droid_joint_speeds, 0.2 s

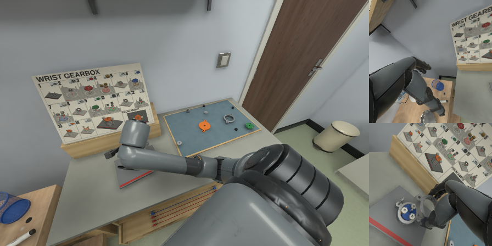R joints 18 21 -39 126 -2 -102 51, 496 -86 129, 1 -3 -100, 100 -9 2, 64, tips 16 9 124, 27 88 125, 6 90 124, -13 42 56. L joints 89 87 -48 111 -97 103 -115, 480 218 432, 0 0 -100, -92 -40 0, 96, tips 17 13 122, 29 -106 123, 6 -107 125, -18 -107 121. Torso joints 724. Base. Head -38 45. Camera 114 -50 601, 55 -44 -71, -62 -78 0

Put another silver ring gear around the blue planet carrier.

[0.09, -0.24, -0.26, -0.23, -0.26, -0.11, 0.32, 0.49, 0.000, 0.000, 0.000, 0.000, 0.000, 0.000, 0.000, 0.000, 0.000, 0.000, 0.000, 0.000, 0.01, -0.01, 0.00, 0.00, 0.00, 0.01, 0.01, 0.00, 0.000, 0.000, 0.000, 0.000, 0.000, 0.000, 0.000, 0.000, 0.000, 0.000, 0.000, 0.000, 0.000, 0.000, 0.000, 0.00, 0.00, 0.00]
